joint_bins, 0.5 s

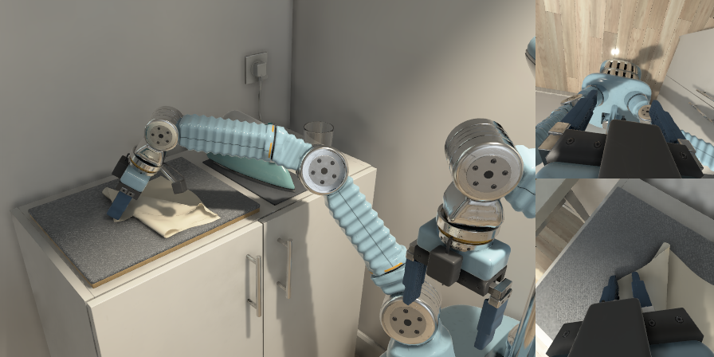R joints 62 16 27 54 -24 65 1, 436 -715 840, 38 -38 -84, -69 -72 1, 26. L joints -63 19 -9 64 -10 113 51, 312 -19 957, 0 0 -100, 0 -100 0, 94. Torso joints 245. Camera 816 200 1428, -58 -66 -48, -75 66 0

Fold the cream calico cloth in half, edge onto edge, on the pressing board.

131 127 128 129 131 126 124 44 128 128 128 128 128 128 128 255 128
